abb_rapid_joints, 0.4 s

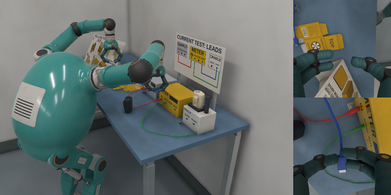R joints 109 144 -65 137 120 -91 72, 262 -423 131, 0 0 -100, 65 -76 0, 8, tips 0 -15 129, 12 7 130, -12 13 131. L joints 139 41 -67 104 115 -99 55, 384 -30 188, 0 0 -100, -73 68 0, 29, tips 0 24 129, 12 -23 131, -12 -23 131. Torso joints 330. Base. Camera -776 -1005 668, 77 47 -43, 53 -85 1
T_ROB_R: MoveAbsJ [109.3,143.5,-64.9,136.5,120.2,-91.2,71.8], vmax, fine, tool0;
T_ROB_R: g_MoveTo 7.8;
T_ROB_R: Set_thumb [0.0,-14.9,129.4];
T_ROB_R: Set_index [11.5,6.9,130.3];
T_ROB_R: Set_middle [-11.5,13.1,130.5];
T_ROB_L: MoveAbsJ [139.2,41.2,-66.9,104.0,114.5,-99.2,54.6], vmax, fine, tool0;
T_ROB_L: g_MoveTo 29.0;
T_ROB_L: Set_thumb [0.0,23.5,129.3];
T_ROB_L: Set_index [11.5,-22.5,130.9];
T_ROB_L: Set_middle [-11.5,-22.6,130.7];
Set_torso [329.5];
Set_base [0.0,0.0,0.0];

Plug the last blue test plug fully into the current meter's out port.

T_ROB_R: MoveAbsJ [109.3,143.5,-65.0,136.5,120.1,-91.2,71.7], vmax, fine, tool0;
T_ROB_R: g_MoveTo 0.0;
T_ROB_R: Set_thumb [0.0,4.6,115.4];
T_ROB_R: Set_index [11.5,-8.9,119.9];
T_ROB_R: Set_middle [-11.5,-4.4,120.3];
T_ROB_L: MoveAbsJ [137.9,37.6,-68.6,98.8,111.2,-98.5,51.3], vmax, fine, tool0;
T_ROB_L: g_MoveTo 29.5;
T_ROB_L: Set_thumb [0.0,24.2,130.2];
T_ROB_L: Set_index [11.5,-22.7,131.0];
T_ROB_L: Set_middle [-11.5,-22.5,130.8];
Set_base [0.1,0.1,0.0];
